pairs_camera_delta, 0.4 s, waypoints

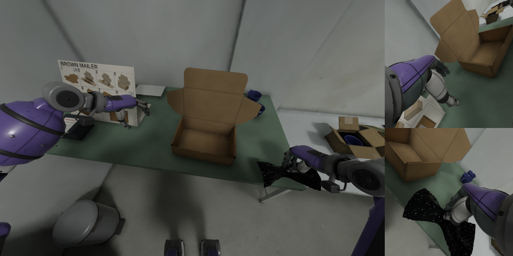R 354 143 477, 0 63 78, -16 -77 62, 1, tips 15 36 124, 21 51 126, 6 53 125, -12 47 122. L -218 -35 512, 12 53 84, -70 64 -31, 73, tips 15 -3 124, 21 -91 125, 4 -91 125, -12 -91 122. Base. Head 0 51. Camera 1370, 0 -63 -77

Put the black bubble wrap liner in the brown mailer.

R: position x=-48 y=-88 z=-17 rotation rx=-0.5 ry=+2.7 rz=+3.3 grip=-1 thumb thumb_x=+5 thumb_y=+37 thumb_z=-20 index index_x=-3 index_y=-25 index_z=-13 middle middle_x=-1 middle_y=-11 middle_z=-6 ring ring_x=+0 ring_y=+1 ring_z=+0 | L: position x=+0 y=+0 z=+0 grip=+1 thumb thumb_x=+0 thumb_y=+0 thumb_z=+0 index index_x=+0 index_y=+0 index_z=+0 middle middle_x=+0 middle_y=+0 middle_z=+0 ring ring_x=+0 ring_y=+0 ring_z=+0
